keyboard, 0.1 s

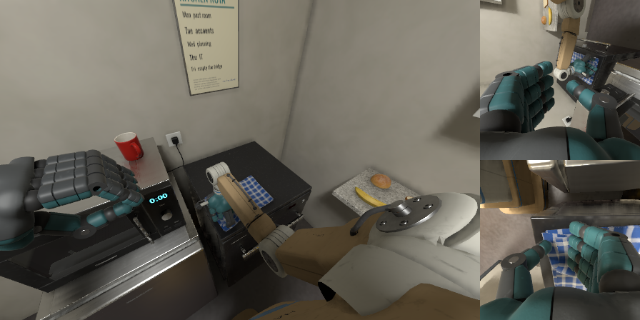R -66 701 425, 6 99 -11, -48 12 87, 34, tips 0 -31 180, 43 29 183, 14 29 183, -14 29 183, -43 29 183. L -236 265 206, 69 51 51, -38 86 -35, 26, tips 0 27 180, 43 -24 183, 14 -24 183, -14 -24 183, -43 -24 183. Head -31 39. Camera 735, 0 63 77, 100 0 0

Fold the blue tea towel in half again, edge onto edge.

R> r6 z5 thumb 0 -4 0 index 0 3 0 middle 0 2 1 ring 0 3 0 little 0 3 0
